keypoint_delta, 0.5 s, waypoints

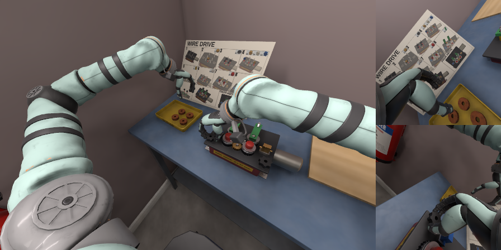R 32 332 268, 0 100 0, -81 -1 59, 23, tips 12 21 105, 20 57 106, 5 58 106. L -44 271 463, 0 100 0, -72 0 -69, 48, tips 13 -9 105, 20 -70 105, 5 -70 106. Base. Camera 414, -9 70 71, 99 13 0

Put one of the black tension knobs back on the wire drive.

R504463503489499509514500489t502522492i498488497m500489496 L500500500497500497503500503t500500500i500500500m500500500 B500500500
